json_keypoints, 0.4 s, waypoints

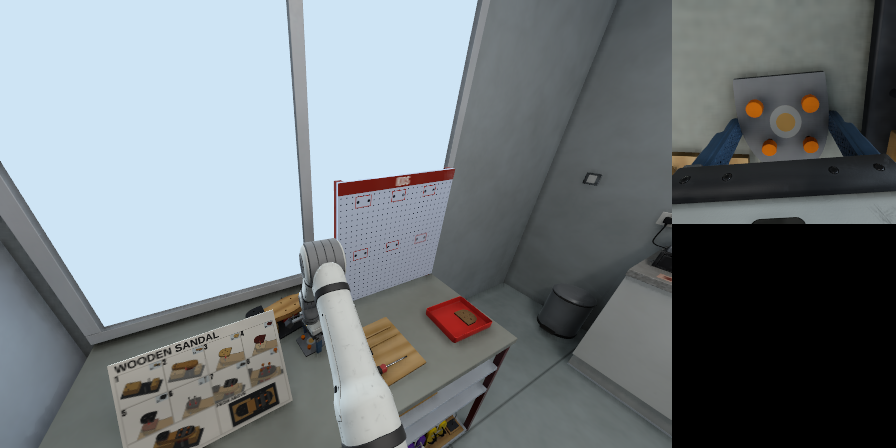R 622 -64 12, 0 0 -100, 98 18 0, 96. Base. Camera 7 112 843, 82 -38 -43, -42 -91 0
{"arm": {"points": [622.5, -64.1, 132.0, 565.5, -74.4, 12.0, 679.5, -53.8, 12.0]}, "base": [0.0, 0.0, 0.000]}

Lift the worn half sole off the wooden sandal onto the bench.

{"arm": {"points": [622.7, -64.1, 131.7, 558.6, -75.1, 11.8, 686.6, -53.1, 11.7]}}
